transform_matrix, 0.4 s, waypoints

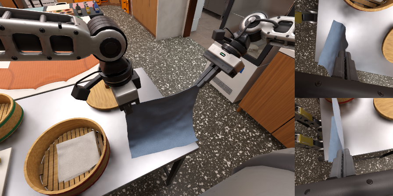R 365 -339 999, -1 65 -76, 100 2 0, 2. L 361 -82 1000, 0 -9 -100, 100 2 0, 2. Base. Head -24 48. Camera 112 -32 1322, 61 -27 -74, -41 -91 0
right matrix: -0.019 1.000 -0.014 0.365 0.763 0.023 0.646 -0.339 0.646 0.002 -0.764 0.999; gripper: 0.002
left matrix: -0.023 1.000 0.002 0.361 0.996 0.023 -0.088 -0.082 -0.088 0.000 -0.996 1.000; gripper: 0.002
base: 0.000 0.000 0.000
head: -0.419 0.839

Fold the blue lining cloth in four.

right matrix: -0.019 1.000 -0.013 0.382 0.764 0.023 0.645 -0.343 0.645 0.002 -0.764 0.985; gripper: 0.000
left matrix: -0.023 1.000 0.004 0.377 0.996 0.023 -0.088 -0.086 -0.089 0.002 -0.996 0.986; gripper: 0.000
